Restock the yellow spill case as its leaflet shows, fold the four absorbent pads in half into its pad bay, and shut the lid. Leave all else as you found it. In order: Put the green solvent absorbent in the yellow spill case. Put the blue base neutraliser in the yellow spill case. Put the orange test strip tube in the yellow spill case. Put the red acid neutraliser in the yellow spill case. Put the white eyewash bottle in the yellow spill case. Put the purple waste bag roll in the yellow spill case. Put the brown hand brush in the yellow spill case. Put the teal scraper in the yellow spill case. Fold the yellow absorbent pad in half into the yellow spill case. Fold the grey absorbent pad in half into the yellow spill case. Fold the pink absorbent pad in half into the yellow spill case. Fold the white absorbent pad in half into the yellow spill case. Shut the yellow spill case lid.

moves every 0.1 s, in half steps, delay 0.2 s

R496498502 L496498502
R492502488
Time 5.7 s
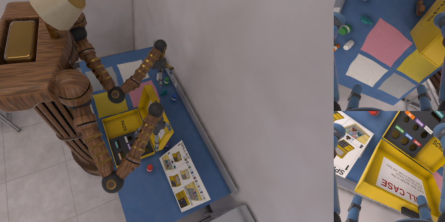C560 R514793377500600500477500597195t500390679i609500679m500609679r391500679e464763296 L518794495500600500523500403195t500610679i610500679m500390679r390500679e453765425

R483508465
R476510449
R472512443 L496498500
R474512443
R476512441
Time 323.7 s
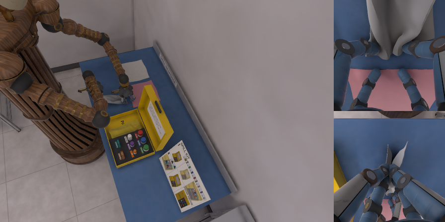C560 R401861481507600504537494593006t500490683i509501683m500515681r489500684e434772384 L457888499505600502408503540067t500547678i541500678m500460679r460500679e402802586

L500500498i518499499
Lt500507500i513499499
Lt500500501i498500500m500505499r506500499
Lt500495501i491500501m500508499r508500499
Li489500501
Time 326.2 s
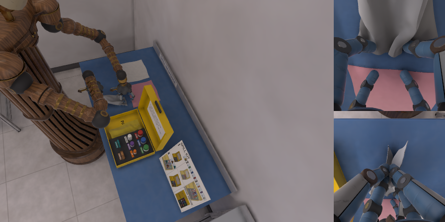C560 R401861481507600504537494593006t500490683i509501683m500515681r489500684e434772384 L455887500510599491409513539072t500547678i545500679m500455679r455500679e393802594

L494500500t500496500i496500500m500504500r504500500
L492500499t500496500
L492500499498500500500t500496500i496500500m500504500r504500500
L494500500t500496500
L494500502t500498500i496500499m500504499r504500499
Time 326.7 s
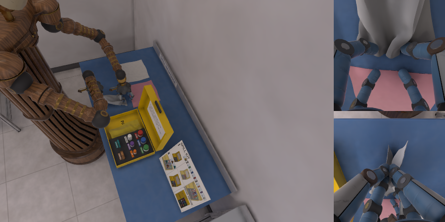C560 R401861481507600504537494593006t500490683i509501683m500515681r489500684e434772384 L454887500510599490409513539062t500542678i540500679m500460679r460500679e392802595

L494498500498500498500t500498500i495500499m500504499r505500499
L496498500t500498500m500504499
L496500500m500503499r503500499
L494500500t500498499i498500499m500503499r503500499
L494500500498500500500i498500500
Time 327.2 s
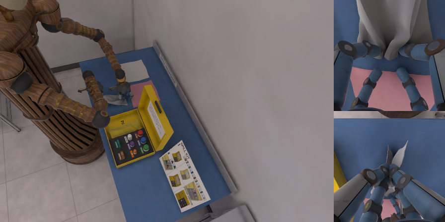C560 R401861481507600504537494593006t500490683i509501683m500515681r489500684e434772384 L453887501511599488409514539053t500538678i535500678m500465678r465500678e390802596

L494500502m500502500
L494500502498500498500
L494500500
L494500500
L494500500498500500500t500500501
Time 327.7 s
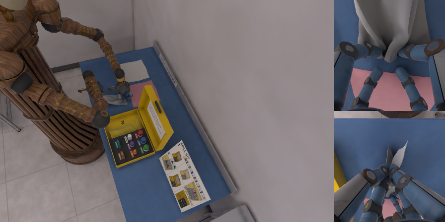C560 R401861481507600504537494593006t500490683i509501683m500515681r489500684e434772384 L452887501511598487409516538048t500535677i533500678m500468677r468500677e388802597

L494498502
L494498502498500498500i499500500r501500500
L492500501498500498500m500501500
L492500501t500501500i498500499r502500500
Lt500501500
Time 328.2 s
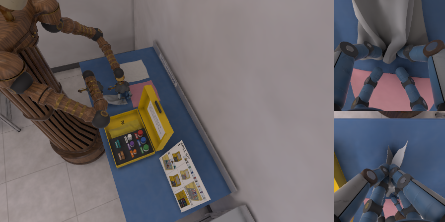C560 R401861481507600504537494593006t500490683i509501683m500515681r489500684e434772384 L451887502512598485409517538046t500533677i532500678m500468677r468500677e387802599

L494500500502500500500t500501501m500501500
L494500500504500502500
L494500500504500502500
L494500498506500502500t500501501m500501500r501500500
L494500498506500502500i499500500
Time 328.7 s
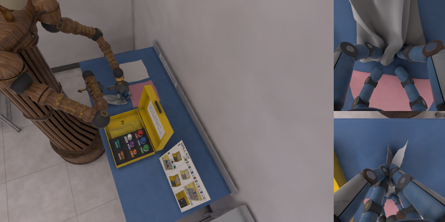C560 R401861481507600504537494593006t500490683i509501683m500515681r489500684e434772384 L449887502511598487409516538043t500532677i531500677m500469677r470500677e386802599

L494500500506500502500m500501500
L494500500506500502500m500501500
Lt500501500i499500500r501500500
Lm500501500
hold
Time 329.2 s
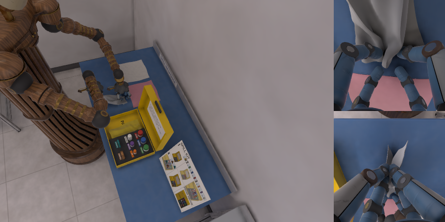C560 R401861481507600504537494593006t500490683i509501683m500515681r489500684e434772384 L448887503509599491409512539042t500532677i530499677m500470677r470500677e389802597

hold
L498496498
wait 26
L500500498t500499500i498501499m500502499r502500499
L502500496t500497500i496501499m500504499r504500499
Lt500497499i495501498m500504498
Lt500497499i496500499m500504499r504500499
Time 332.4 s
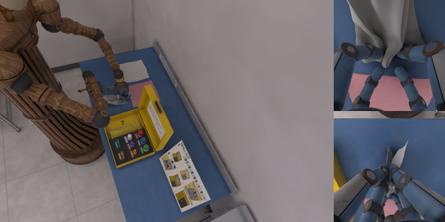C560 R401861481507600504537494593006t500490683i509501683m500515681r489500684e434772384 L449887503509599491409512539041t500532677i529499677m500471677r471500677e389802597

Lt500498499i497500499m500503499r503500499
Li498500500
L500500498t500499500
Lt500499500i499500500m500501500r501500500
L500500498i499500500
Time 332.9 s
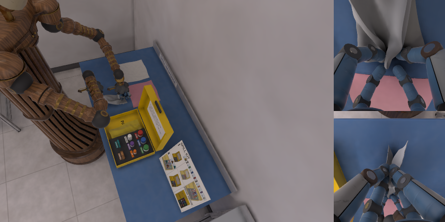C560 R401861481507600504537494593006t500490683i509501683m500515681r489500684e434772384 L449887502509599491409512539032t500528676i524500675m500476675r477500675e389802596

Lt500499500i499500500m500501500r501500500
Lt500499500i499500500m500501500r501500500
Li499500500
Lt500499500i499500500m500501500r501500500
Lt500499500i499500500m500501500r501500500
Li499500500
Lt500499500i498500500m500501500r501500500
Lt500499500m500501500r501500500
Lr502500500
Lt500499500m500502500
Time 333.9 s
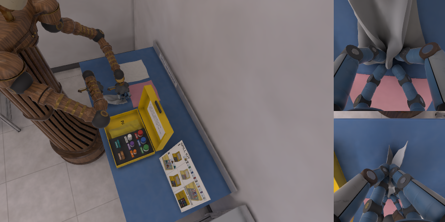C560 R401861481507600504537494593006t500490683i509501683m500515681r489500684e434772384 L449888502509599491409512539027t500525676i521500675m500479675r479500675e390803596

Lt500499500i499500500
L498498498t500498500
R496498498 L498494498502498500500i498500500m500501500r501500500
R494498498 L498488498m500501500
R494498496 L498486500502498500500t500499500m500502500r502500500
R494498496 L498488500t500499500i498500500
R494498496 L498488498502500500500t500498500
R494498498e504492502 L498486498504500500500m500501499r502500499
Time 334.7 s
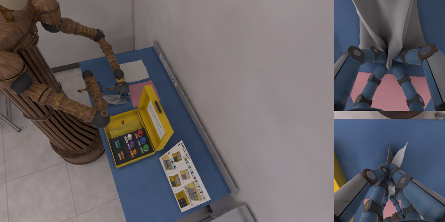C560 R400861481507600504537494593006t500490683i509501683m500515681r489500684e434772384 L449886502509599493408511538022t500523676i519500675m500481675r481500675e390802596

R494498498498500502500e504494502 L496486498504498502500i498500499m500502499
R494498496e502496500 L498488498t500499500
R494498498 L498490498t500499500r501500500
R494498498 L496486500502498500500r501500500
R494496498500500502500 L496480500t500499500i499500500
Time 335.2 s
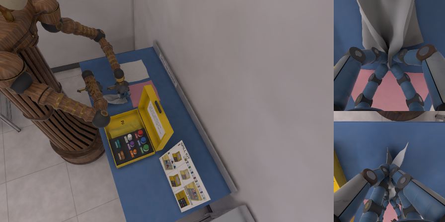C560 R400861480506600503537495593006t500490683i509501683m500515681r489500684e434772385 L449883502508600495408509537018t500521676i517500675m500484674r483500675e392802595

R492494495 L500474498504500500500r501500500
R492494495500500502500 L500470498i499500500r501500500
R494496496498500502500 L500468498502500502500t500499500i499500500m500501501
R494496498498500502500 L500468498502500502500i499500500r501500500
R494496498500500502500 L498470498504500502500t500502502i505500504m500494504r495500504
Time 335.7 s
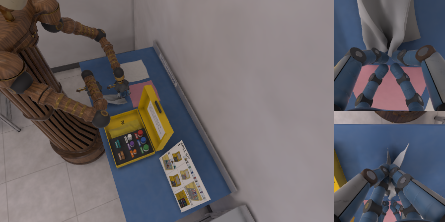C560 R398860480505600503537496593006t500490683i509501683m500515681r489500684e434771384 L449877502508600497407508537016t500520676i515500675m500484674r485500675e394801595

R492494495500500502500 L498470498t500500503i503500504m500498504r497500504
R492494495500500504500 L500470498502500500500t500499502i501500503m500499503r499500503
R492494495 L500470498504500500500t500496501i497500501m500503501r503500501
R494496498498500502500 L498470498t500494500i495500500m500505500r505500500e522486497
R494496498498500502500 L498470498502500502500t500495500i495500500m500505500r505500500
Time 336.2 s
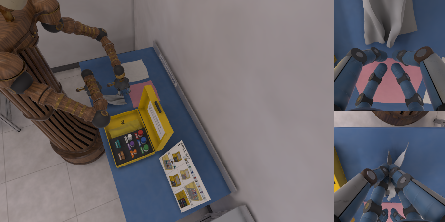C560 R397859480502600502537498593006t500490683i509501683m500515681r489500684e434771384 L450869503506600499407506537019t500520679i518500679m500481679r482500679e397799595

R494496498 L500470500502500502500t500494500i495500500m500506500r505500500
R494494498500500502500 L498468498t500494500i495500500m500506500r505500500
R494494498 L498472498504500500500t500494500i494500500m500506500r505500500
R494496498500500502500 L498482498t500493499i494500499m500507499r506500499
Lt500495498i494500497m500506497r506500497
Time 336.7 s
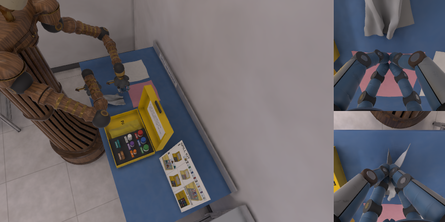C560 R396858479501600500537499593006t500490683i509501683m500515681r489500684e434771384 L450861503505600501407504537006t500513680i513500680m500487680r487500680e401796595

R498500498 Lt500491495i489500494m500512493r512500494
Lt500489494i486500492m500515491r514500492
Lt500490495m500514493
Lm500514493r513500493
hold
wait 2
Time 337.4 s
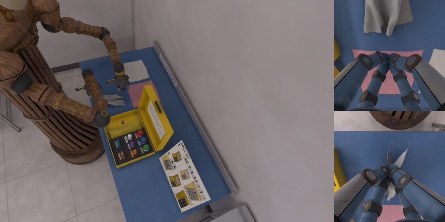C560 R395858479500600500537500593006t500490683i509501683m500515681r489500684e434771384 L450859503505600502407504537001t500510680i511500680m500489681r489500680e402795595

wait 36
R494506502 L498502498t500491495i488500493
R491514507 L498504498t500494496i491500495m500510494r509500495
R491518509 L498506500t500502498i500500498m500500497r500500498
R491518509 L500506500t500500499i499500499m500501498r501500499
R491518507 L500506498t500505499i504500499m500496499r496500499
R490518507 L498506496t500501499i501500499m500499499r499500499
R487522509 L494508496500496500500t500506499i506500499m500494499r494500499
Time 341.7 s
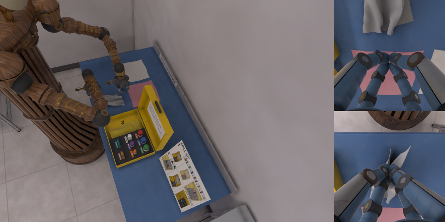C560 R394862481500600500537500593006t500490683i509501683m500515681r489500684e434774387 L450861503505600502407504537005t500512680i512500680m500488680r488500680e402795595

R485524511 L492508495500492500500t500501500i502500500m500498500r498500500
R485526509500500500500e497512518 L490508495500490498500t500507500i507500500m500493500r493500500
R485526509r519500491 L488510493500490498500t500503500i503500500m500497500r497500500
R487524509500500502500 L486510493500492498500t500508500i508500500m500492500r492500500
R488522507 L488510493500492500500t500511500i512500500m500489500r488500500
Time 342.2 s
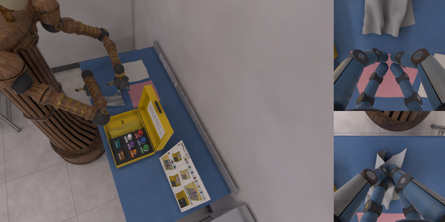C560 R391868484499600500537500593006t500490683i509501683m500515681r489500684e432778391 L449863502505600502406504532014t500517679i517500679m500483679r483500679e400798594

R492520495 L492512493t500515500i516500500m500484500r484500500
R497518486 L496514496t500517500i518500500m500482500r482500500
R499516480 L498514498t500517500i519500500m500481500r481500500
R497516480m498486493 L498514500t500518500i519500500m500481500r481500500
R497516480 L498516502t500518500i519500500m500481500r481500500
